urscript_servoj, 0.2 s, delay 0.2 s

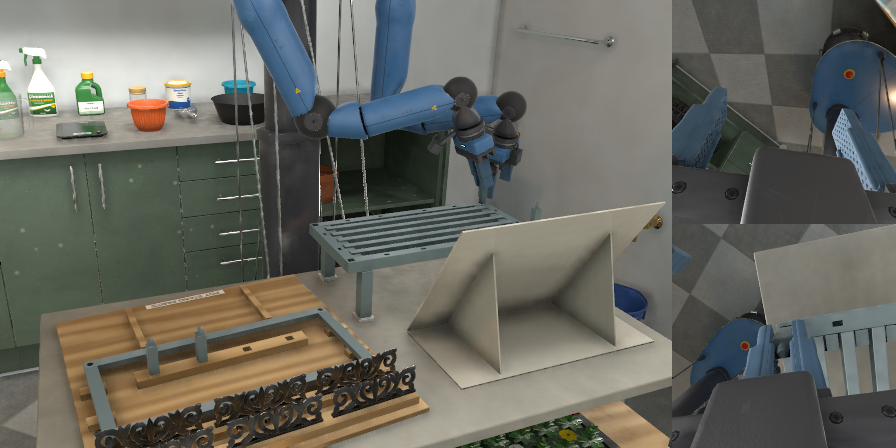R joints -53 19 88 10 -87 -26, 380 241 1035, 7 38 -92, 99 -17 0, 15. L joints 35 -11 115 -14 -108 -17, 267 408 968, -21 15 -97, 34 -92 -21, 94. Torso joints 845. Base. Camera 1412 -826 1492, -78 50 -37, 53 85 2
servoj([-0.9172, 0.3388, 1.5440, 0.1784, -1.5266, -0.4596]) # right
rq_move(214) # right
servoj([0.6022, -0.1972, 2.0050, -0.2509, -1.8876, -0.3051]) # left
rq_move(0) # left
set_torso([0.845])
set_base([0.000, 0.000, 0.0000])

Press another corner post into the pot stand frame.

servoj([-0.9153, 0.3337, 1.5262, 0.1794, -1.5056, -0.4658]) # right
rq_move(255) # right
servoj([0.6014, -0.1972, 2.0050, -0.2511, -1.8877, -0.3044]) # left
set_base([0.000, 0.000, -0.0001])
